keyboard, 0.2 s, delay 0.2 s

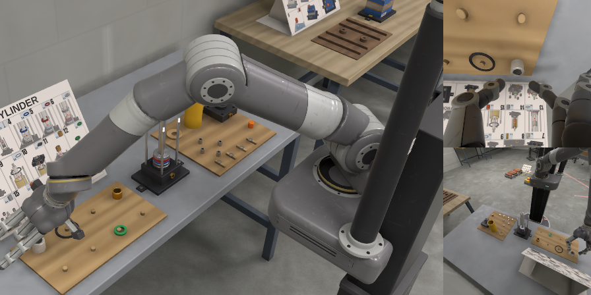R -350 1028 939, -39 88 25, -61 -4 -79, 48, tips 0 -37 176, 30 121 160, 0 34 178, -30 125 157. Base. Camera 1101, 6 62 79, 100 -10 0

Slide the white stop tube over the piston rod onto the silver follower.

> x2 index 0 1 0
